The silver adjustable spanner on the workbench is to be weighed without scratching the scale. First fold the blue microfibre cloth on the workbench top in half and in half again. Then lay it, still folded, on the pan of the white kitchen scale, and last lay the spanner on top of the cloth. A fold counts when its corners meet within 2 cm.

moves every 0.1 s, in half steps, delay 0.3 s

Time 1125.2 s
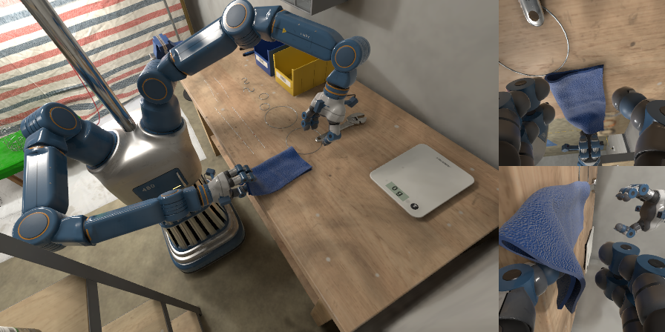C553 R477648347590517540516402507024t500476616i515523618m485523618e353628307 L533631375472594482542495409056t500540616i515462617m485462617e485574429

R500504500501500498500t500506499i500494499m500493499
R499506502t500505500i500494500m500493502
R499506502t500504501i500494503m500494503
R500506500t500504500i500494502m500493501
R500504500t500505500i500493501m500493499
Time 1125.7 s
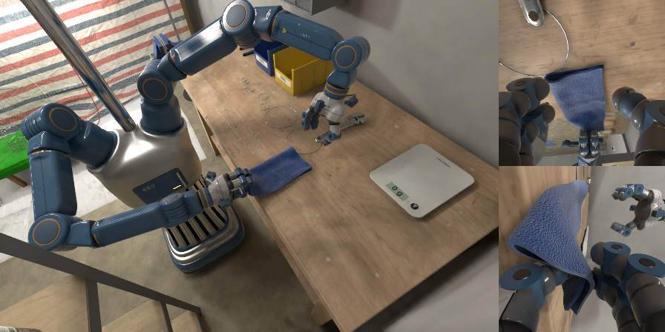C553 R477649346591512540511401505008t500484616i515515617m485515618e352635309 L533631375472594482542495409056t500540616i515462617m485462617e485574429

Rt500506499i500493498m500493497
Rt500506500
Rt500502499i500495498
Rm500499500
hold
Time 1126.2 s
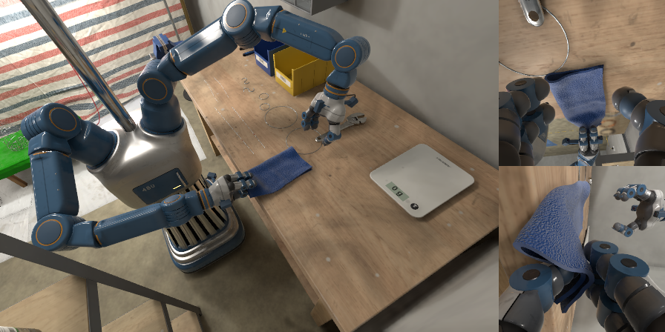C553 R477650346591512540511401505000t500488617i515510620m485510620e352636310 L533631375472594482542495409056t500540616i515462617m485462617e485574429

hold
Rt500506497i499498499m500498499
Rt500512494i499494497m500493497
Rt500516490i500489494m500488494
Rt500517489i500488493m500487493
R501498503
R503494504
R504488505498500504500
R507484504495500509500
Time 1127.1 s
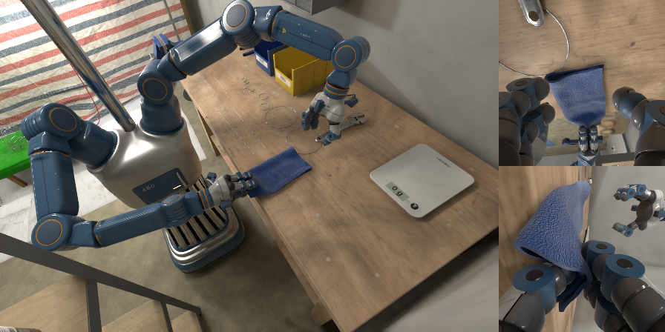C553 R477650346591512540511401505000t500489617i516508620m485509620e352636310 L533631375472594482542495409056t500540616i515462617m485462617e485574429

R512476507494500515500
R515470510492500519500
R510474507493500514500
R504488502
hold
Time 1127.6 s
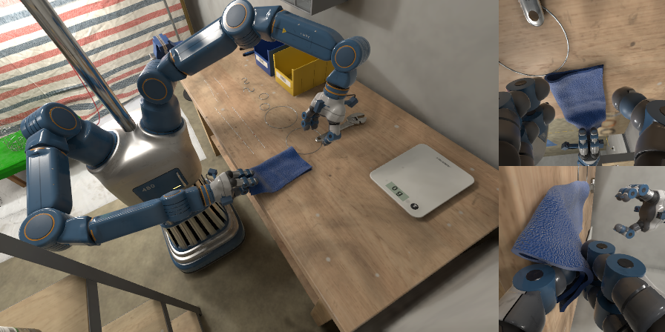C553 R479646348590521539519402509000t500489617i516508620m485508620e359615306 L533631375472594482542495409056t500540616i515462617m485462617e485574429

hold
hold
hold
hold
R503490504498500508500 L504498505
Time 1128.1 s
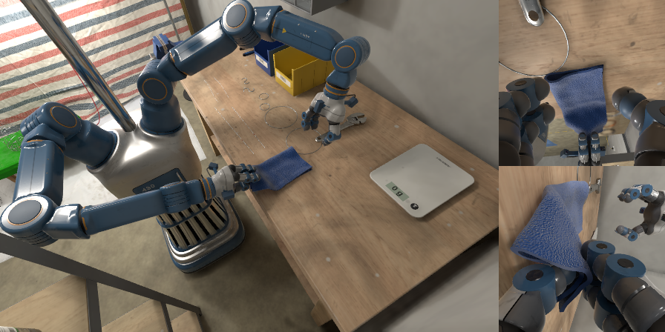C553 R480644348589526539523403511000t500489617i516508620m484508620e360610306 L533631375472594482542495409056t500540616i515462617m485462617e485574429

R508476506494500515500 L510494507
R515462510491500522500 L517492511
R517456511488500527500 L520492513
R516448508488500532500 L520490513
R516442508487500534500 L520488513
R511438508485500533500 L520490513
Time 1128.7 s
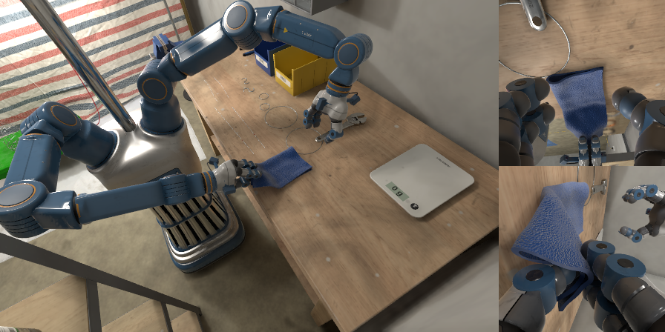C553 R482638350584539537535408516000t500489617i516508619m484508620e367588312 L536630376472594482542495409056t500540616i515462617m485462617e486575428

R507436508486500531500t500516489 L518490514
R504436505486500531500e521448550 L516490513
R499438502487500529500 L515490510499500502500
R492440498489500526500 L511494508
R483442493490500524500 L507494508
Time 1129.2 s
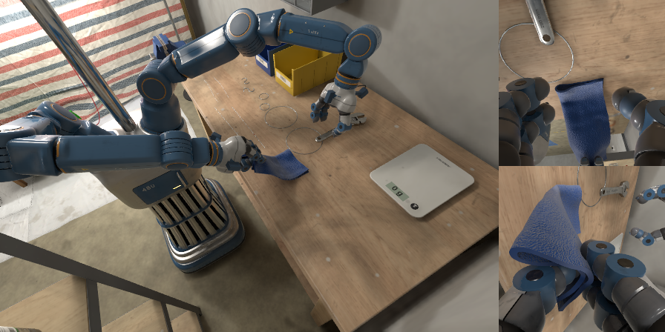C553 R486622352568566531561425527000t500489617i516508619m484508620e375565327 L541627380472594482542495409056t500540616i515462617m485462617e487579424

R474450489491500518500 L503496506
R466460487493500514500 L503496504
R463474480495500513500
R459486479496500512500
R461508479495500509500
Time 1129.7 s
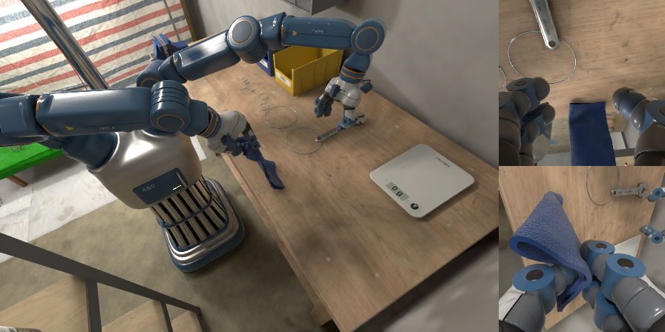C553 R481607350553582523575442533000t500489617i516507619m484508619e375557334 L543626382471594482542495409056t500540616i515462617m485462617e488582421

R465526484496500507500
R474538489497500505500
R481544490497500505500
R489544494
R498544499
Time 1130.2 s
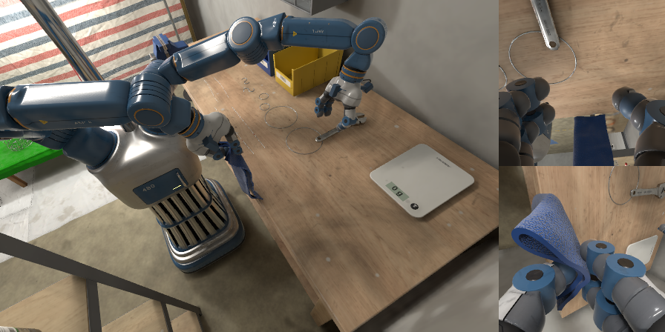C553 R472608345545587520579450535000t500489617i516507619m484507619e370554332 L544626382471594482542495409056t500540616i515462617m485462617e488582421

R504544502
R508542506 L500500500
R517534511
R524528515
R531522519
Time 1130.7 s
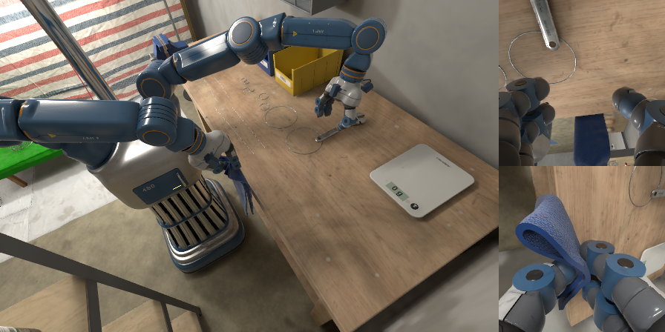C553 R470621344544588519580452535000t500489617i516507619m484507619e371557330 L544626382471594482542495409056t500540616i515462617m485462617e488582421

R534516520
R536510521
R536510521
R534510520
R534510520
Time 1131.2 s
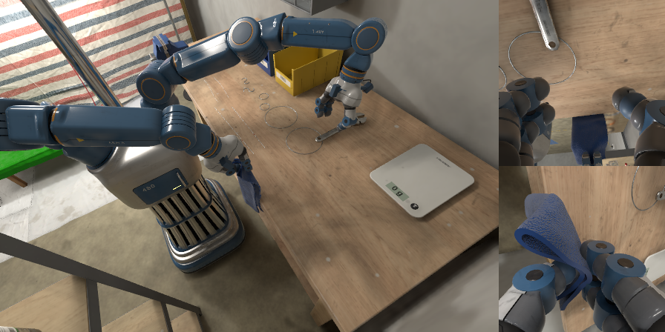C553 R478627349544588520580452536000t500489617i516507619m484507619e380562334 L544626382471594482542495409056t500540616i515462617m485462617e488582421

R534508520
R534506520
R534506520
R534506520
R533506519
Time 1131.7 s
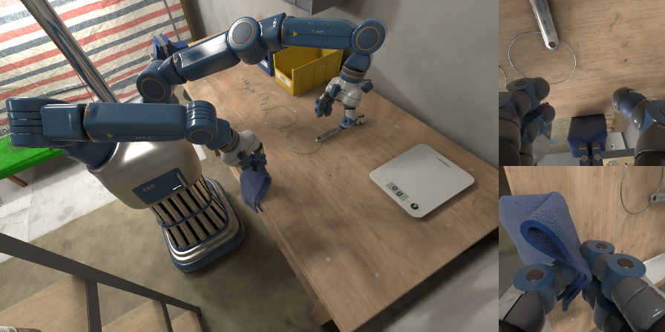C553 R488630354544588519580452536000t500489617i516507619m484507619e389568339 L544626382471594482542495409056t500540616i515462617m485462617e488582421

R531504519
R531504519
R529502518
R527502517
R527502517
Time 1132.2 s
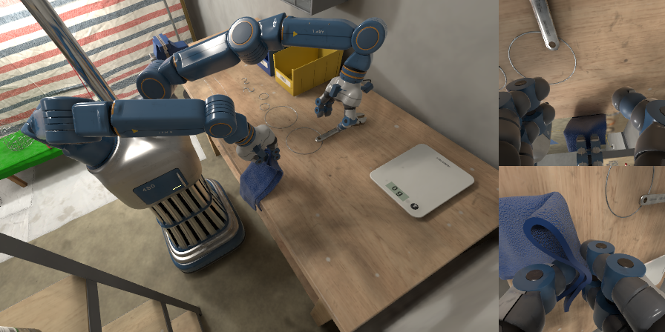C553 R497632359544588519580452536000t500489617i516507619m484507619e398574346 L544626382471594482542495409056t500540616i515462617m485462617e488582421

R526500516
R520500513
R511500508
hold
hold
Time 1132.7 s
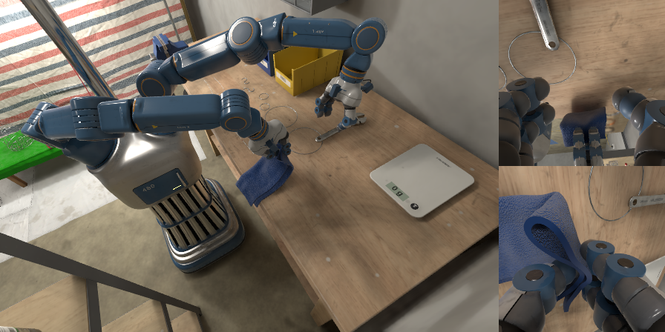C553 R505632363544588519580452536000t500489617i516507619m484507619e404580354 L544626382471594482542495409056t500540616i515462617m485462617e488582421

hold
hold
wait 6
R493480496
R484460492
R478448486
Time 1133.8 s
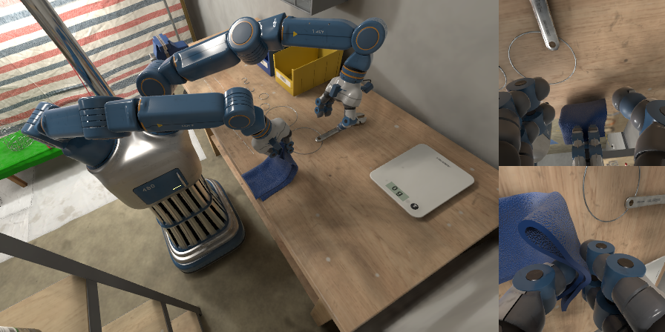C553 R505632364544588519580452536000t500489617i516507619m484507619e404581354 L544626382471594482542495409056t500540616i515462617m485462617e488582421

R474444484
R470444484
R465446481499500502500
R459448479e468464472
R456450477500500504500
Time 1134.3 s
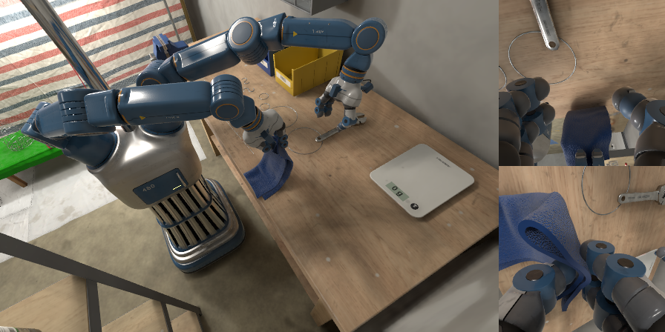C553 R500619360544588519580452536000t500489617i516507619m484507619e398571350 L544626382471594482542495409056t500540616i515462617m485462617e488582421

R453452473499500506500
R452454475500502504500
R452460475502510505500
R454468476506520510500
R459478479510526512500
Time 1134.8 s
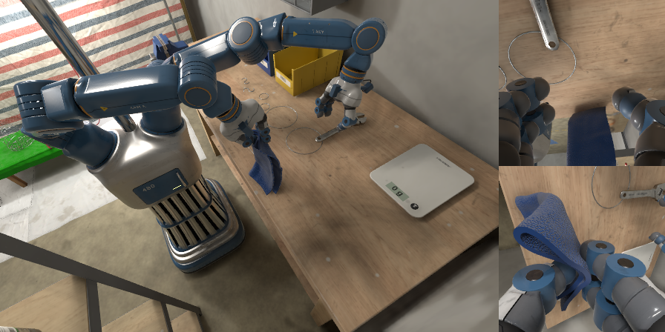C553 R488606354541589518582455535000t500489617i517507619m484507619e388561343 L544626382471594482542495409056t500540616i515462617m485462617e488582421

R467488481510530512500
R470494484510532512500
R473496488511534510500
R475498487511534510500
R477498488511532510500
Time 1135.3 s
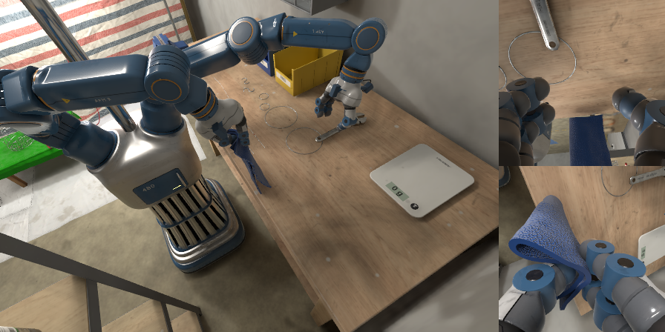C553 R477601348537592516592461510000t500489617i517507619m484508619e380554342 L544626382471594482542495409056t500540616i515462617m485462617e488582421

R479498489511532510500
R480500492511534510500
R481500492511534510500
R483500493511532508500
R486500493510532507500
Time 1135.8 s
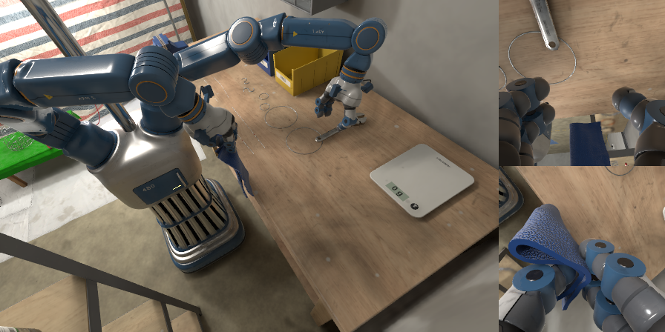C553 R471601345533593514593471477000t500489617i518506619m485508620e376550342 L544626382471594482542495409056t500540616i515462617m485462617e488582421

R489500494510534507500
R490500497510534507500
R493502496510534507500
R493502496510534507500
R493500496511534506500
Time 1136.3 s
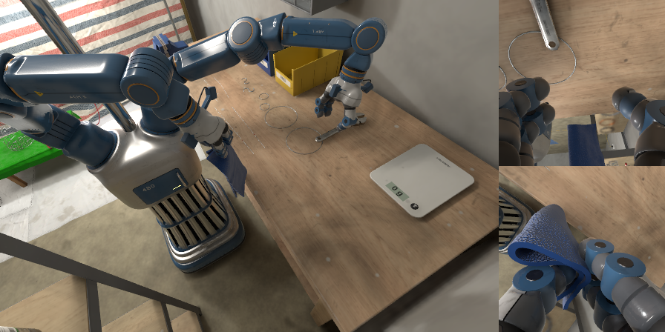C553 R468601343530594513582481446000t500489617i518506618m485508620e374548343 L544626382471594482542495409056t500540616i515462617m485462617e488582421

R491500495509534505500
R490500497508534506500
R492502498510534507500
R494502499511534506500
R495502497511534506500
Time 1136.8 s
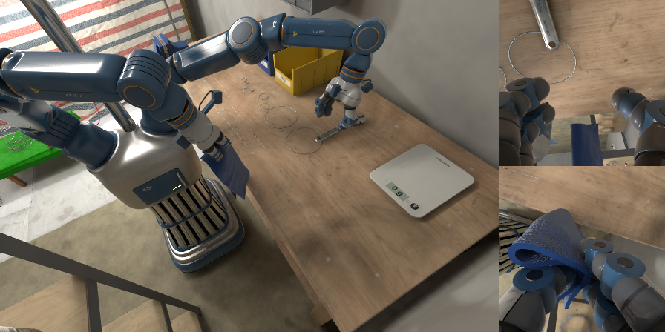C553 R466601342529595512561491422000t500489617i518506618m485508620e373546345 L544626382471594482542495409056t500540616i515462617m485462617e488582421

R493502496511534506500
R496502498511534506500
R498502499510534503500e498500499
R499502502510534503500
R499504502512534504500
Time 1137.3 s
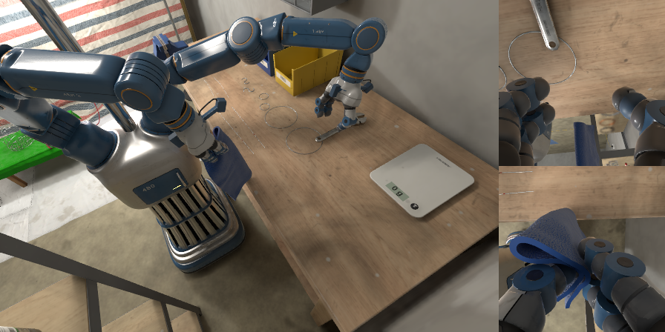C553 R464602341527595512533503406000t500489617i519505618m485508620e373545347 L544626382471594482542495409056t500540616i515462617m485462617e488582421

R501504503512534504500
R502504501512534502500
R500504500511534501500
R500504500510534503500
R501504503512534504500
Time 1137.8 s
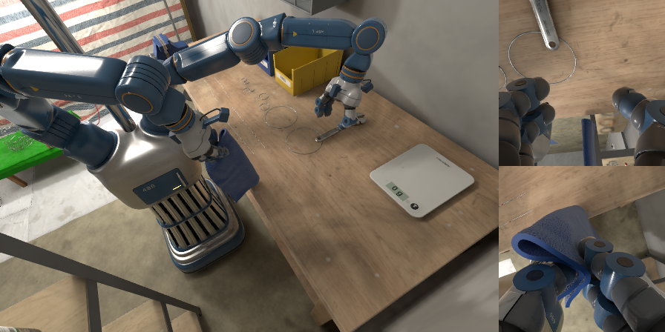C553 R465603341529595513501514401000t500489617i519505618m486509620e373545347 L544626382471594482542495409056t500540616i515462617m485462617e488582420

R503506504512534502500
R502506501511534501500
R500506500512534504500
R502506501512534502500
R504508505512532502500
